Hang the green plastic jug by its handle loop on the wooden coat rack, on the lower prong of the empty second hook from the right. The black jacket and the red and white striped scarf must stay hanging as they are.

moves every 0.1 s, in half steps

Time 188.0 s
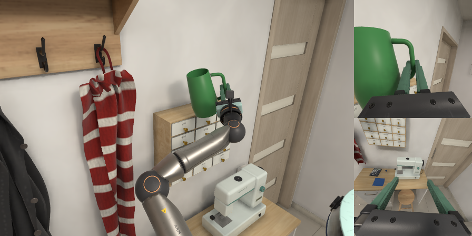C523 R663629398456542579586496550080e710632288 L543554465497468595596473493011e487597373

L416480431503474486500e466492464
L412482437503478488500
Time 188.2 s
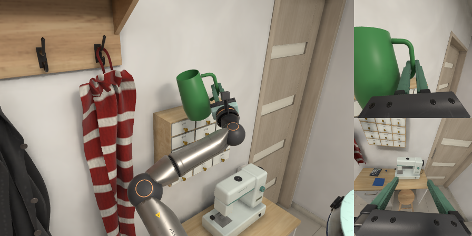C523 R663629398456542579586496550080e710632288 L533551457487467593595468501011e483597369

L407482440501482490500
L407484440501484490500
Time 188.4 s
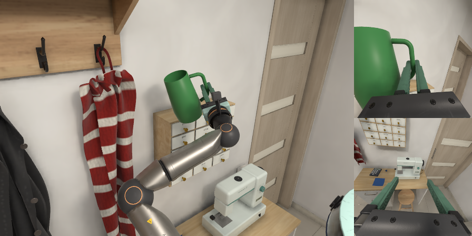C523 R663629398456542579586496550080e710632288 L523550451480467592593464508011e478598365

L407484442500484492500
L407484442502484492500e459516455
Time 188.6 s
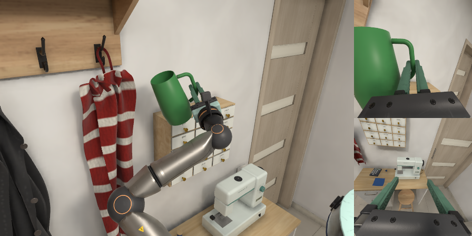C523 R663629398456542579586496550080e710632288 L512548444473468591591461513011e473600361

L407484442502486492500e460524460
L407484442500486492500
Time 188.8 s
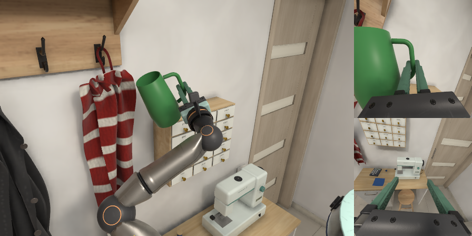C523 R663629398456542579586496550080e710632288 L502546438467468589589458517011e468602356

L407484442500486492500
L407484440502484492500
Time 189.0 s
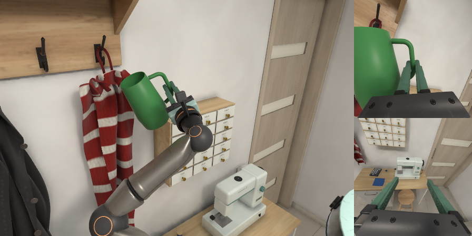C523 R663629398456542579586496550080e710632288 L491545431461469587586455522011e465606353

L409484441502484492500
L407484440500484492500
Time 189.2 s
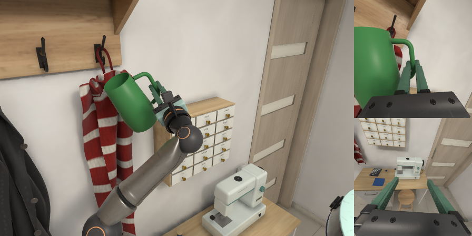C523 R663629398456542579586496550080e710632288 L481543425455470584584452527011e462609349

L407482440500486492500
L405484440502486492500
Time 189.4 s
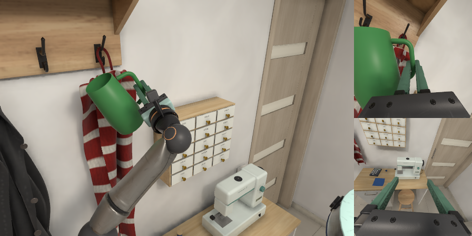C523 R663629398456542579586496550080e710632288 L470541418450471582580449531011e459612346

L405484438502484492500
L407482438502484492500
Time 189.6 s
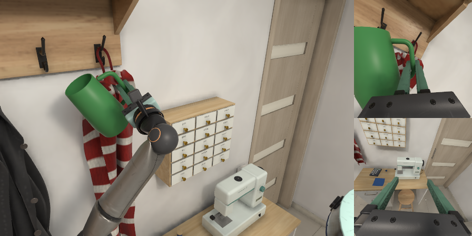C523 R663629398456542579586496550080e710632288 L460540412444472578577447535011e457614344

L409482445502486492500
L407484450500484492500e494516498
